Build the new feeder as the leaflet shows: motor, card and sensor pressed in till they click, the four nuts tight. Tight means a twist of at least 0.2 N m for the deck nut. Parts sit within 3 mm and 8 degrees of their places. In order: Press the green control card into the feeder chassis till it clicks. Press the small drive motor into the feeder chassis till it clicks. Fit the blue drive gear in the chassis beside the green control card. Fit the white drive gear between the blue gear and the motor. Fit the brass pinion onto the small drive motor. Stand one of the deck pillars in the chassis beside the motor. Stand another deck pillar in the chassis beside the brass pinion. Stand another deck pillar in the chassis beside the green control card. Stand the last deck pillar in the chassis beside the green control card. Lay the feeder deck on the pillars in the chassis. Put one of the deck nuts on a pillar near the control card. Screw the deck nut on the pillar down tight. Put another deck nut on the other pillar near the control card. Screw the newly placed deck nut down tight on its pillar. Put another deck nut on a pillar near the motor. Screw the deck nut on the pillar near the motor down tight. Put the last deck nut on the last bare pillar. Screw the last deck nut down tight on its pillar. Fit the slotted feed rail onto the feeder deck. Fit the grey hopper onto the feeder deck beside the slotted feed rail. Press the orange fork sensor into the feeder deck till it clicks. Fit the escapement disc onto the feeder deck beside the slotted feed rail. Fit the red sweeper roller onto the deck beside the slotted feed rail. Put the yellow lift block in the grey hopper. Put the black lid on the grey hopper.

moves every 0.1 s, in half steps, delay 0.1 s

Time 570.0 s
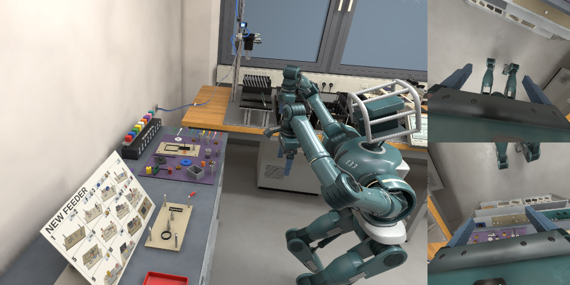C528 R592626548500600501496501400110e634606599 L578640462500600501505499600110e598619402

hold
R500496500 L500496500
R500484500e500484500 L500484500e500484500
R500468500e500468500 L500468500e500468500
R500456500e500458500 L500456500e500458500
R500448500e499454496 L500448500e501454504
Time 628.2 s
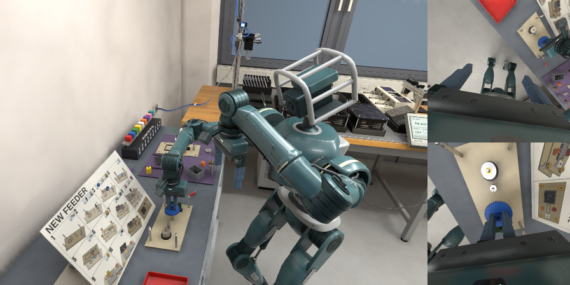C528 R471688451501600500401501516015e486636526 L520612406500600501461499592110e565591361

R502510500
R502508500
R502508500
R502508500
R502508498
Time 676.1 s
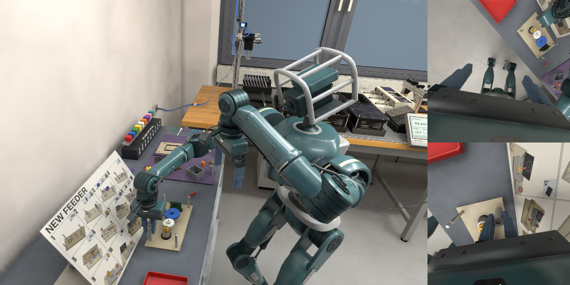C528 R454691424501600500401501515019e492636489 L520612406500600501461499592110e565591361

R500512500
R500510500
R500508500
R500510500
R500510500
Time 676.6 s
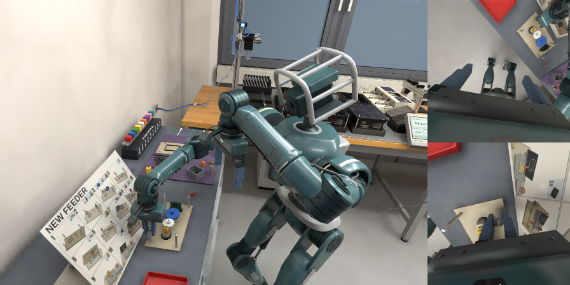C528 R454693424502600500401501515019e492637489 L520612406500600501461499592110e565591361

R500510500
R500508500
R500506500
hold
R500500500
hold
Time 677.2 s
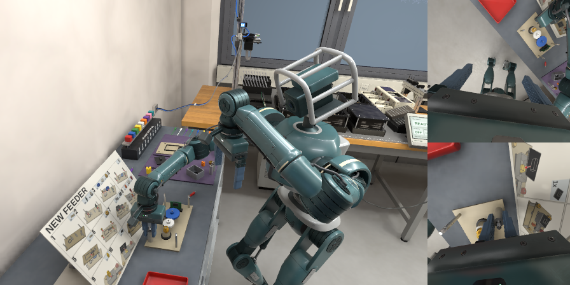C528 R454695424501600500401501515019e493638489 L520612406500600501461499592110e565591361

hold
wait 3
R500500500500500500514
hold
hold
hold
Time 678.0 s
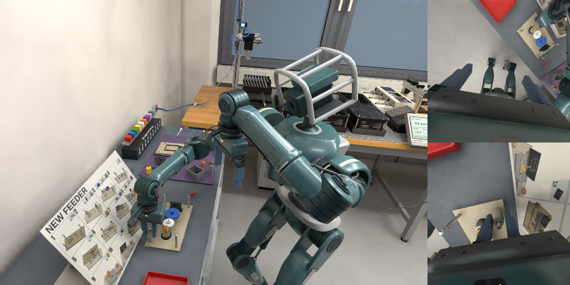C528 R454695424501600500401501515030e493638489 L520612406500600501461499592110e565591361

hold
R500492500
R500480500
R500458500
R501438504
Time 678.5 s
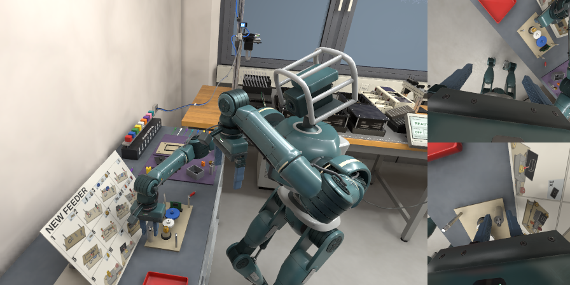C528 R454692424502600500401501515033e492637489 L520612406500600501461499592110e565591361

R504440530500502500500
R504456564
R507476588500504498500
R511492596500504498500
R511500598502504500500
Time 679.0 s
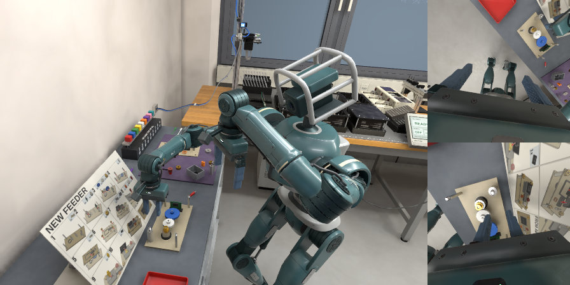C528 R455680438501600499402501517033e487633504 L520612406500600501461499592110e565591361

R512498602502504500500
R512498602500504498500
R512500602500504498500
R511500600502504498500
R512500602502504498500
